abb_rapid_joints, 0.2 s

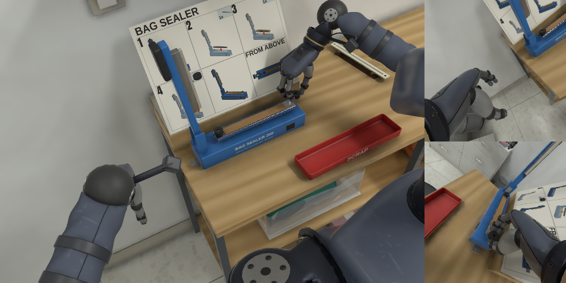R joints 65 32 -47 77 92 -91 -53, 579 -146 106, 0 0 -100, -2 100 0, 19, tips 15 31 124, 24 65 125, 6 65 125, -10 43 56, -22 42 51. L joints 68 98 -51 136 80 -71 42, 395 358 184, 0 0 -100, -100 0 0, 70, tips 15 -4 125, 24 -89 126, 6 -89 125, -10 -40 66, -22 -39 60. Torso joints 581. Base. Camera -74 310 810, 64 -19 -74, -41 -90 -12
T_ROB_R: MoveAbsJ [65.4,31.9,-46.6,77.0,92.4,-90.9,-53.2], vmax, fine, tool0;
T_ROB_R: g_MoveTo 19.2;
T_ROB_R: Set_thumb [15.5,30.5,124.3];
T_ROB_R: Set_index [24.2,64.8,124.9];
T_ROB_R: Set_middle [6.2,64.7,124.8];
T_ROB_R: Set_ring [-9.9,42.6,56.2];
T_ROB_R: Set_little [-21.9,41.7,51.0];
T_ROB_L: MoveAbsJ [67.9,98.4,-51.3,136.1,80.3,-71.0,42.2], vmax, fine, tool0;
T_ROB_L: g_MoveTo 70.0;
T_ROB_L: Set_thumb [15.2,-4.2,124.5];
T_ROB_L: Set_index [23.7,-89.0,125.6];
T_ROB_L: Set_middle [6.0,-89.5,125.3];
T_ROB_L: Set_ring [-9.9,-40.0,65.6];
T_ROB_L: Set_little [-21.7,-38.8,59.9];
Set_torso [580.9];
Set_base [0.0,0.0,0.0];

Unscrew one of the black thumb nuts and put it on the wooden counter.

T_ROB_R: MoveAbsJ [63.0,36.6,-44.9,81.9,90.8,-87.7,-46.2], vmax, fine, tool0;
T_ROB_R: g_MoveTo 4.3;
T_ROB_R: Set_thumb [16.1,36.8,122.9];
T_ROB_R: Set_index [23.6,61.7,124.0];
T_ROB_R: Set_middle [6.1,61.5,123.7];
T_ROB_R: Set_ring [-10.0,42.4,56.1];
T_ROB_R: Set_little [-21.2,40.9,51.4];
T_ROB_L: MoveAbsJ [67.9,98.4,-51.4,136.1,80.3,-70.9,42.1], vmax, fine, tool0;
T_ROB_L: g_MoveTo 70.5;
T_ROB_L: Set_thumb [15.4,-3.8,124.5];
T_ROB_L: Set_index [23.7,-89.2,125.5];
T_ROB_L: Set_middle [6.0,-89.6,125.3];
T_ROB_L: Set_ring [-9.9,-40.1,66.2];
T_ROB_L: Set_little [-21.2,-39.0,59.8];
